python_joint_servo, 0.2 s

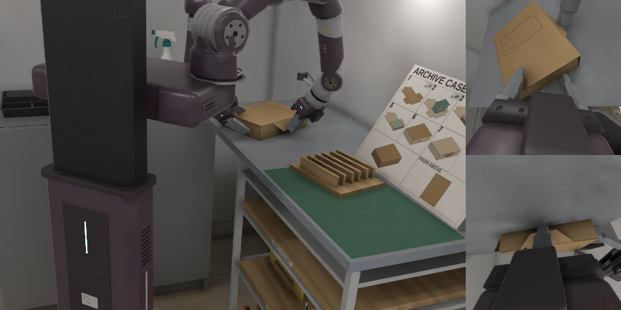R joints 29 51 27 85 62 40 27, 458 -268 33, 22 53 -82, -92 39 0, 0. L joints -50 47 39 99 18 -58 -37, 397 -125 47, 69 -42 -60, -72 -47 -50, 72. Torso joints 794. Base. Camera -1028 -681 552, 86 35 -38, 40 -92 5
right.servo_j([0.513, 0.896, 0.465, 1.483, 1.081, 0.699, 0.471])
right.gripper.move(0.000)
left.servo_j([-0.875, 0.816, 0.682, 1.736, 0.308, -1.020, -0.638])
left.gripper.move(0.072)
torso.move(0.794)
base.move(0.000, 0.000, 0.000)

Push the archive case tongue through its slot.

right.servo_j([0.509, 0.890, 0.467, 1.487, 1.086, 0.697, 0.471])
left.servo_j([-0.870, 0.816, 0.680, 1.735, 0.299, -1.009, -0.629])
